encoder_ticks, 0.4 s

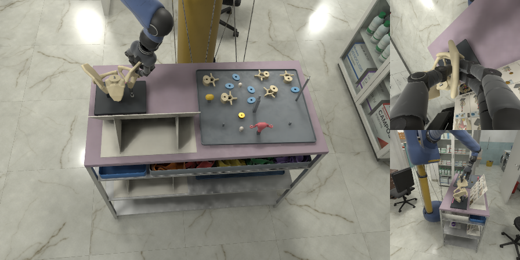R joints 31 107 -60 120 -84 6 91, 232 -728 1117, -42 -1 -91, 87 26 -41, 7, tips 0 -15 176, 15 15 178, -15 15 178. Torso joints 937. Base. Camera 1033 -1204 2159, -34 38 -86, 66 75 6
2404,3262,1368,3413,1098,2112,3085,7,0,-15,176,15,15,178,-15,15,178,937,0,0,2048

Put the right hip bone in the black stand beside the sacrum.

2403,3257,1370,3409,1095,2111,3086,0,0,5,167,15,-1,171,-15,-2,171,937,0,0,2048
